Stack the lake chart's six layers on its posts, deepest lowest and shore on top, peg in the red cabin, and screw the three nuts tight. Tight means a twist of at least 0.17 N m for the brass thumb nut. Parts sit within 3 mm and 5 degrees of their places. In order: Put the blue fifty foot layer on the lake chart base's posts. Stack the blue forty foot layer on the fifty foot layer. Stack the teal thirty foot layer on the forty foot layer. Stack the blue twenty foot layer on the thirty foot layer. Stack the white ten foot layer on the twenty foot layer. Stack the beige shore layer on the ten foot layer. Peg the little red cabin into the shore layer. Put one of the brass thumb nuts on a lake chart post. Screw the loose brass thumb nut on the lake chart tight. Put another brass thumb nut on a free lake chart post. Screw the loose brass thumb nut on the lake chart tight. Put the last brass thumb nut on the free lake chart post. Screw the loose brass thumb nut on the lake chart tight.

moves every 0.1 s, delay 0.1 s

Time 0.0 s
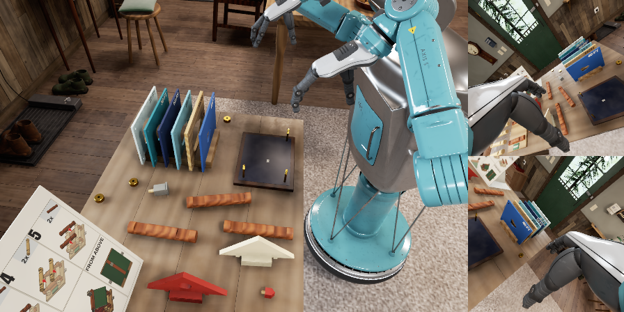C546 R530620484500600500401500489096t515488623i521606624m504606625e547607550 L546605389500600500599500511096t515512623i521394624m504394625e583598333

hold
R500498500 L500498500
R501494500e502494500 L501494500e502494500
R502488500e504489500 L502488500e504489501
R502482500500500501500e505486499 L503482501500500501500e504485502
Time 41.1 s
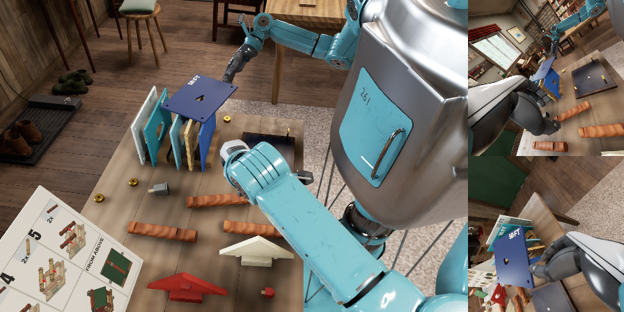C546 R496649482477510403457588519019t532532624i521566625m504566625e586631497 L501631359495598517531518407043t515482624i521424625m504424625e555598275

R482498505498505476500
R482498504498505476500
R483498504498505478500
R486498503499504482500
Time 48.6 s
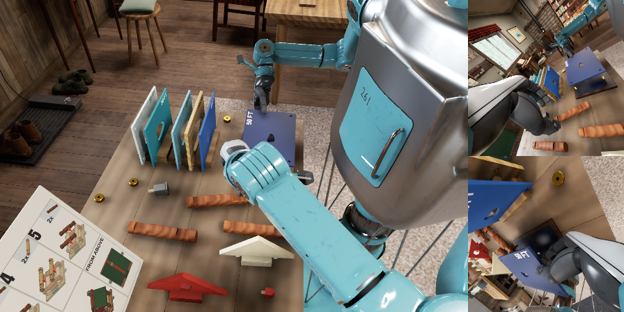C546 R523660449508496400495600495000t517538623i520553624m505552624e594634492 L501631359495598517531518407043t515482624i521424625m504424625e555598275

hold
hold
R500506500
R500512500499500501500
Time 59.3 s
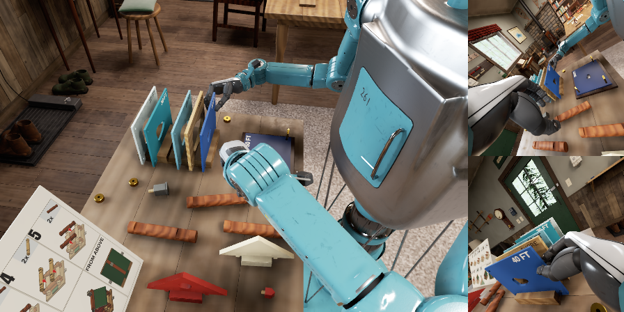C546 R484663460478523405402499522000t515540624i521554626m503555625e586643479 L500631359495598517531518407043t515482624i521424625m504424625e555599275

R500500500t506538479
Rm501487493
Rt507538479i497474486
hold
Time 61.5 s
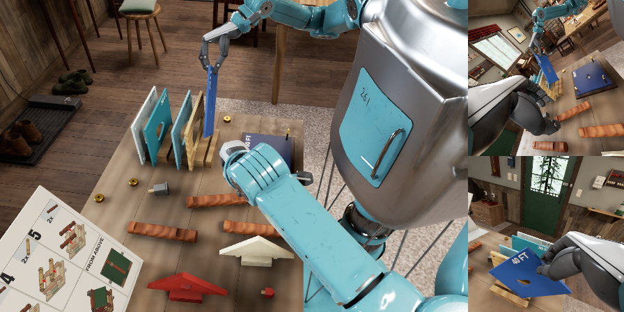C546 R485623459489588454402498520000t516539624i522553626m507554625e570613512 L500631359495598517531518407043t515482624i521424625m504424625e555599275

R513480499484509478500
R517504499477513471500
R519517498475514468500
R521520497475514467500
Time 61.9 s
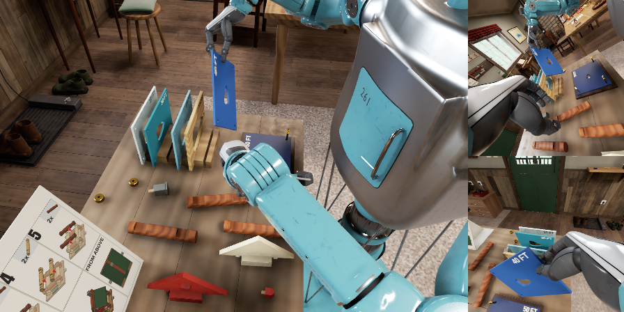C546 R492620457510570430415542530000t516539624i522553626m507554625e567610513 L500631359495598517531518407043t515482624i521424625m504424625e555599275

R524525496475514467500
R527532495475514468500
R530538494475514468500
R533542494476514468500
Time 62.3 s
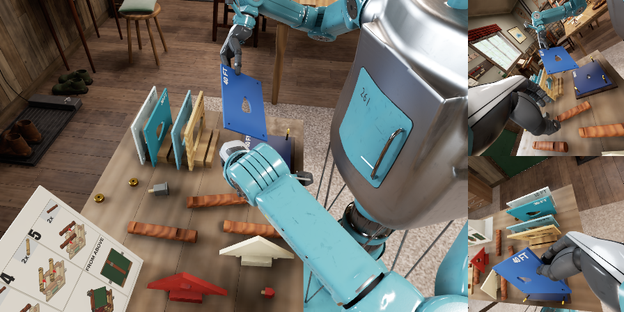C546 R504632454517531406453586519000t516539625i522553625m507554625e576621507 L500631359495598517531518407043t515482624i521424625m504424625e555599275

R534543493478513470500
R534541492480512472500
R533539492484509478500
R529537493488506485500
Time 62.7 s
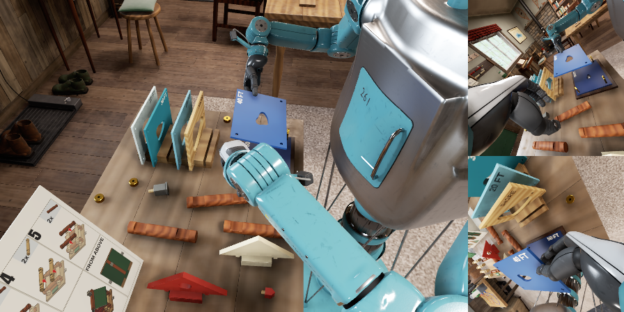C546 R518649450505496400492600495000t516539625i522553625m507554625e592629499 L500631359495598517531518407043t515482624i521424625m504424625e555599275

R518533495494503492500
R508528498498501497500
R502517499
R500506500
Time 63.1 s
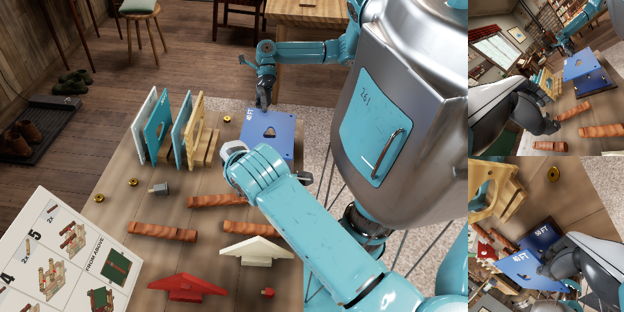C546 R523660449501489401500599489000t516539625i522553625m507554625e596632495 L500631359495598517531518407043t515482624i521424625m504424625e555599275

hold
hold
hold
hold
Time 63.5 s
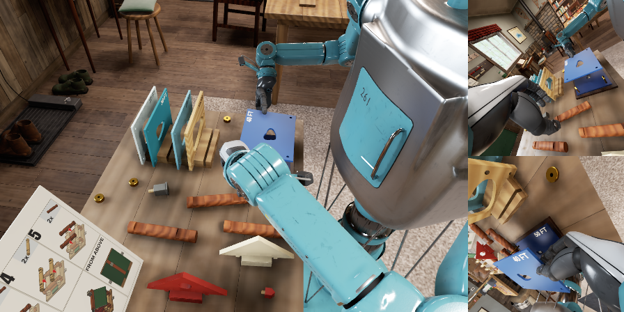C546 R523660449501490401499599490000t516539625i522553625m507554625e596631495 L500631359495598517531518407043t515482624i521424625m504424625e555599275

hold
R500505500503499498500
R500511499506498497500
R499512499508498497500
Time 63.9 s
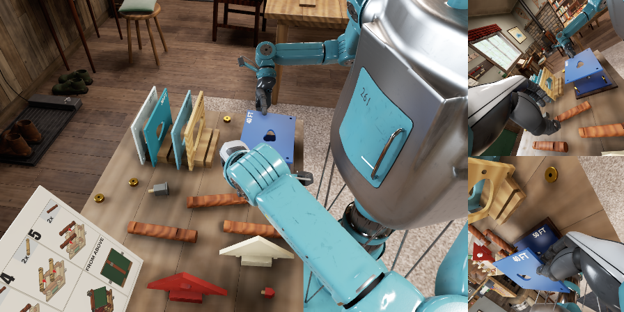C546 R523663449503495400502600495000t516539625i522553625m507554625e595631496 L500631359495598517531518407043t515482624i521424625m504424625e555599275

R499510500507498497500
R500506500
R500502500501500500500
hold
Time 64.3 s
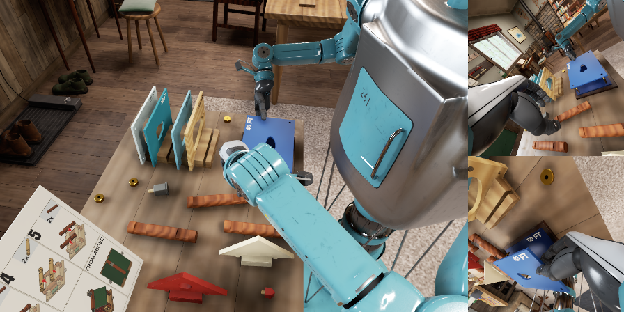C546 R523666449504501400504600501000t516539625i522553625m507554625e593631497 L500631359495598517531518407043t515482624i521424625m504424625e555599275

R500500500500500500500
hold
hold
R500499500
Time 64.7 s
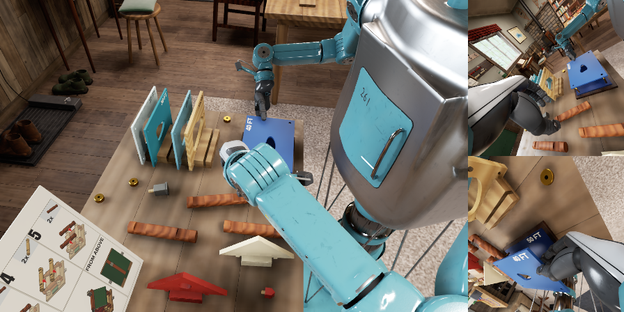C546 R523666449504501400505600502000t516539625i522553625m507554625e593631497 L500631359495598517531518407043t515482624i521424625m504424625e555599275

hold
hold
hold
R500504500
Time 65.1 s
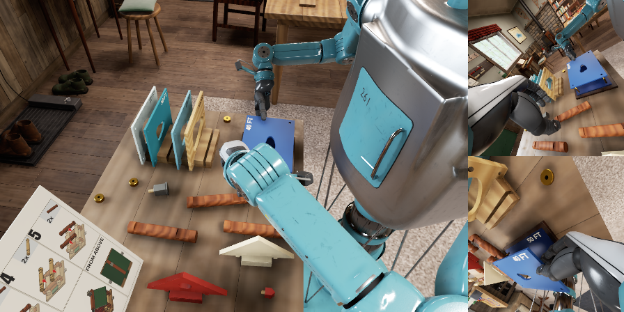C546 R523666449504501400504600502000t516539625i522553625m507554625e593630497 L500631359495598517531518407043t515482624i521424625m504424625e555599275

R500507500499499500500
R500509499
R500508499
R500505500
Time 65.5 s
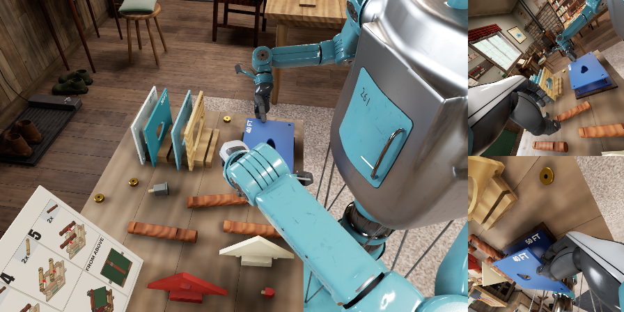C546 R523669448505501400505600501000t516539625i522553625m507554625e592631496 L500631359495598517531518407043t515482624i521424625m504424625e555599275

hold
hold
hold
hold
hold
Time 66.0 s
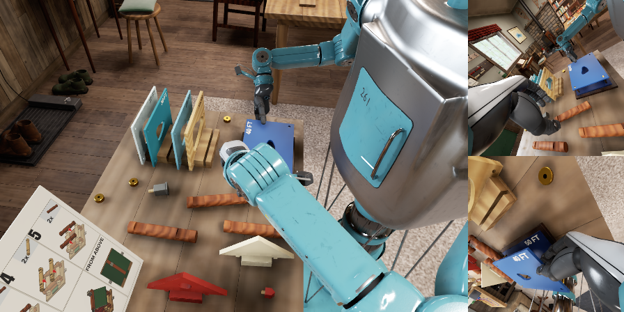C546 R523670449505501400504600501000t516539625i522553625m507554625e592631496 L500631359495598517531518407043t515482624i521424625m504424625e555599275

R500500500500500500500
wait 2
L502504504498508504500
R500501500 L505509508495517508500
L507514513493525512500
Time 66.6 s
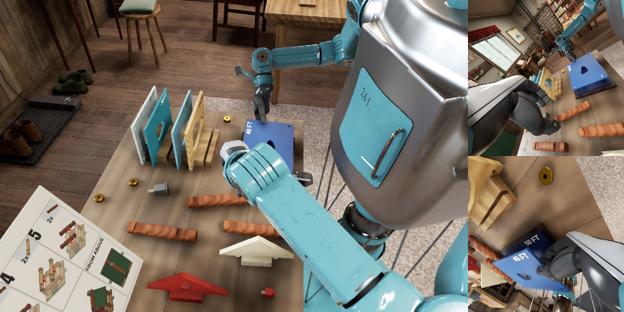C546 R523670449505501400504600501000t516539625i522553625m507554625e592631496 L501632360492598516522517404043t515482624i521424625m504424625e554599276

R500501500 L509518515491531515500
R500502500 L511522518489538518500e484502518
L512524520488543521500e482501521
R500501500 L513526521487546522500e482502523
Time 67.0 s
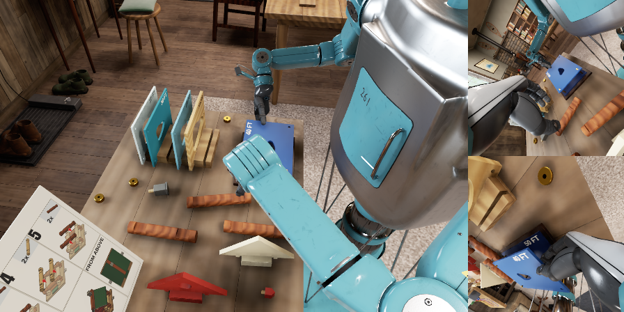C546 R523671449505501400504600501000t516539625i522553625m507554625e592632496 L505641366475596510470502405043t515482624i521424625m504424625e548601284

R501501500 L513527521487547523500e483502524
R501502500 L513526520487547523500
L513526520486547523500
R500501500 L512527520486547523500
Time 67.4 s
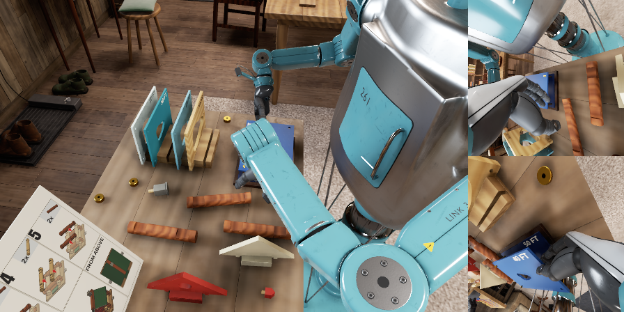C546 R523671449505501400504600501000t516539625i522553625m507554625e592632495 L510653377450584521418463456043t515482624i521424625m504424625e541602295

R500501500 L511527520487547522500
R500501500 L511526519487546522500
R500501500 L510524518488544521500
R500502500 L509522516489538518500
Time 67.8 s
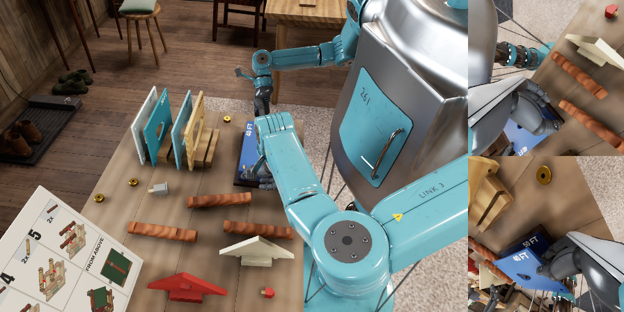C546 R523672449505501400505600501000t516539625i522553625m507554625e592632495 L514663385445573540425436515043t515482624i521424625m504424625e536602306

L507520516491532515500
R500501500 L506519520494522511500
R500501500 L506518525496512506500
R500502500 L505512527498505502500
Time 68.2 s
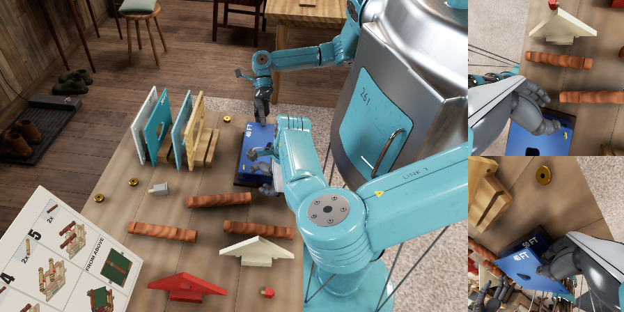C546 R523672449505501400505600501000t516539625i522553625m507554625e592632495 L517672394451568554453427549043t515482624i521424625m504424625e534604316

L504505525
L503502514
L501500504
L500500500
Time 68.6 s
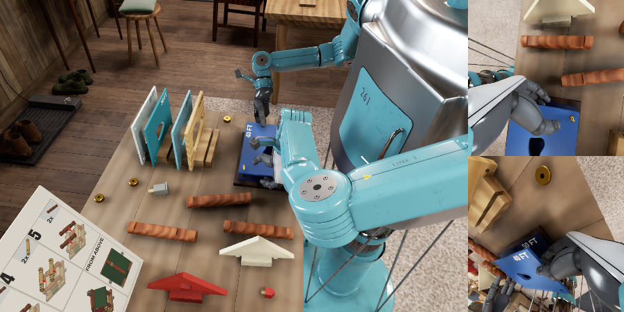C546 R523673449505501400504600501000t516539625i522553625m507554625e592632495 L519674402452569555455427552043t515482624i521424625m504424625e534606323

hold
R501500500501500500500t505530486i497480490m499491495
R500500499508500500500t501511497i499493498m500497499
R500500497516499501500t500499500i500501500m500501500
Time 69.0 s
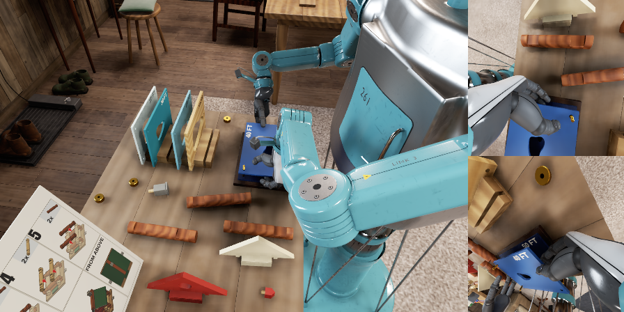C546 R523673449505509401504599510001t516538625i522553626m507554625e592631496 L519674402452569555455427551043t515482624i521424625m504424625e534606323

R500501497520499501500t500499500m500501500 L500501500
R500502497521499501500t500499500i500502500m500502500
R500502498521499502500t500499500i500502500m500502500 L500501499
R500503499522499502500t500496499i500506499m500505500e493496505
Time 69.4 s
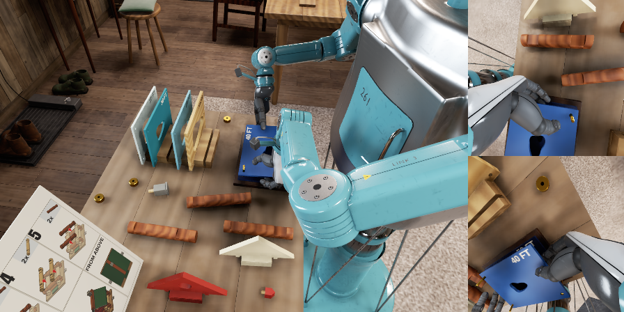C546 R523675448506536407502593536006t516536625i522556626m507556625e591628500 L519674402452569555455427551043t515482624i521424625m504424625e534606323

R500503499522499501500t499496499i499506499m499506500 L500501500
R500502499521499501500t499497499i499504500m498506500
R500502501517499501500t499499500i499501500m497504500
R500502505512499501500t499501500m497502500 L500500499
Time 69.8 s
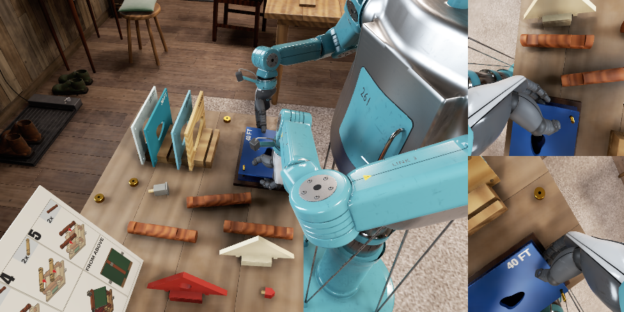C546 R523677449507562422500578563015t515532624i521561626m505564625e586627501 L519675402452569555455427551043t515482624i521424625m504424625e534606323

R502501509507500500500m498500500 L500500495
R503499513t500501500m500498500 L499499491
R502496517i500499500m501496500 L498494487
R501492520499499501500 L497488484
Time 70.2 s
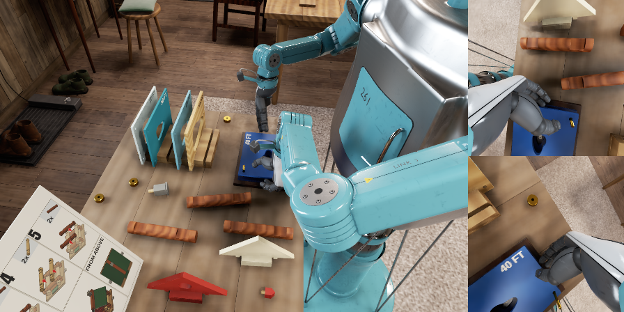C546 R524677454507567426500574567013t515533624i521560625m504562625e587624504 L518674398452568555455427551043t515482624i521424625m504424625e534605320

R494485524499498506500m500498500 L496477479502495498500
R483480526498496512500 L495469475504488494500
R469480522497494519500 L493471477506478489500
R457482517497493525500 L492478482508469485500
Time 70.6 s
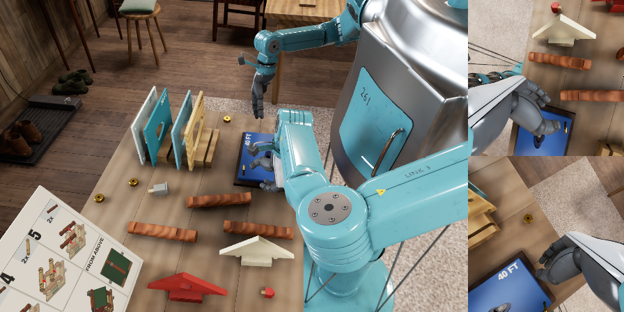C546 R517669464500565424483574565012t515533624i521560625m504560625e591620507 L516663388448570549440429538043t515482624i521424625m504424625e534600308

R452483515496492528500 L492481484510463482500e506499480
R451483514496492529500 L491481484511462481500
R451486513496492529500 L491481485511462482500
R451489511496492529500 L491481485511462482500
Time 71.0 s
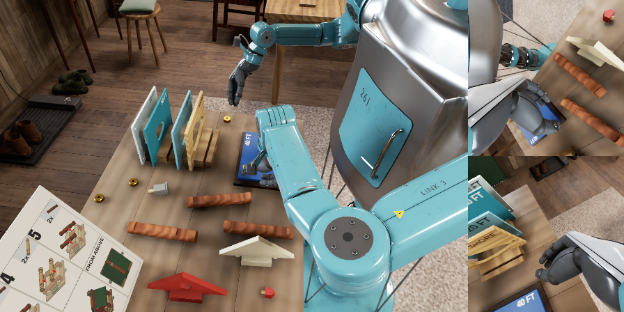C546 R495662470484558420446563556012t515533624i521560625m504560625e590623504 L512654381446579530416448486043t515482624i521424625m504424625e538600299

R450495508496493529500 L490481484511462482500
R449500504495493529500 L489481483511462481500
R449504502496492529500 L489481483511462481500
R449506502496492529500 L489481483511462482500
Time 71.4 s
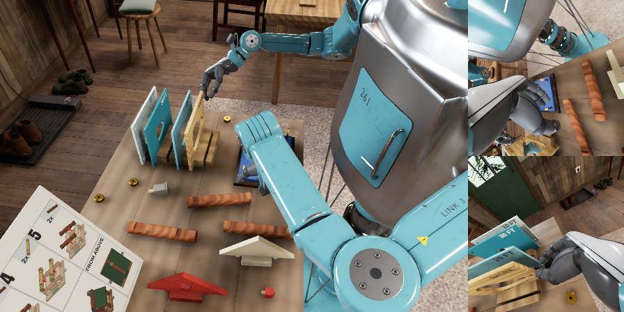C546 R473661473472543414418537544012t515533624i521560625m504560625e580631498 L508646373457589515429478433043t515482624i521424625m504424625e543601291

R450507502496493528500 L490482484511463482500e514498480
R452507500496494527500 L490482483510463482500
R458506498497494523500 L489482482510463482500
R467504498498495518500 L489482483511463482500
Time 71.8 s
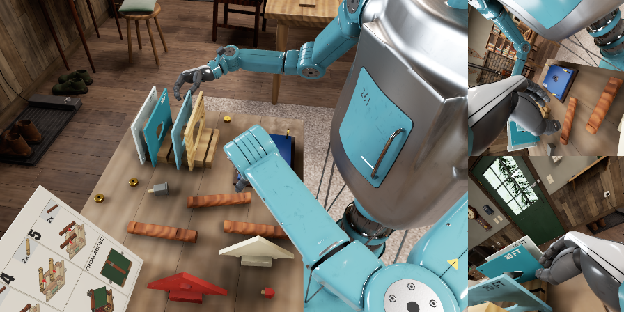C546 R453663474468526409406505534012t515533624i521560625m504560625e556637484 L504639366476597510474504403043t515482624i521424625m504424625e549600282

R481501498499498510500 L490483484510465484500
R494501498500500504500 L492486485509469485500
L494489488507476488500
R500500500 L495492492505483492500
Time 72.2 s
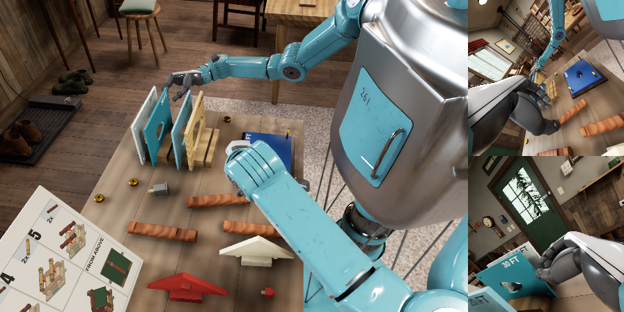C546 R448663473468522408405496532012t515533624i521560625m504560625e548635480 L501632360492598516522517404043t515482624i521424625m504424625e555600276

L497495496503491496500
hold
hold
L500501500500500500500
hold
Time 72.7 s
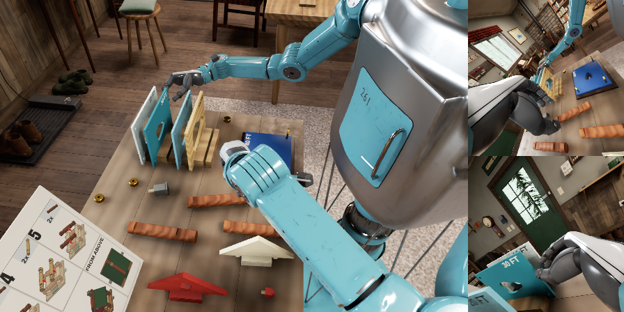C546 R448663473468522408405496532012t515533624i521560625m504560625e548635480 L500631359495598518531519407043t515482624i521424625m504424625e556599275

hold
hold
R499500491
R497500481500499499500
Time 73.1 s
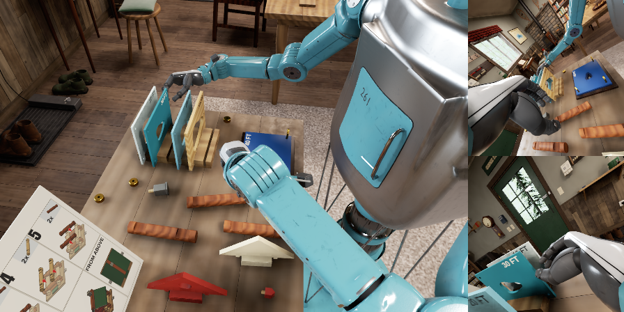C546 R448663471468522408405496532012t515533624i521560625m504560625e548636480 L500631359495598518531519407043t515482624i521424625m504424625e556599275

R497500479
R497500483
R499501490
R500500496
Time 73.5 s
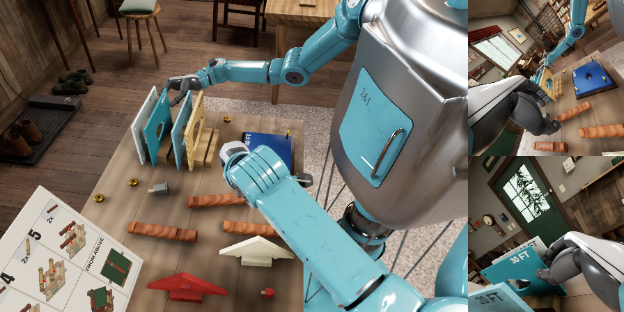C546 R447663465469523408405497531012t515533624i521560625m504560625e549638477 L500631359495598518531519407043t515482624i521424625m504424625e556599275

hold
hold
R499500501499498500500t500503500i500498500m500497500
R499500501499496500500t500505500i500495500m500495500
R499500501500496499500t500505500m500495500
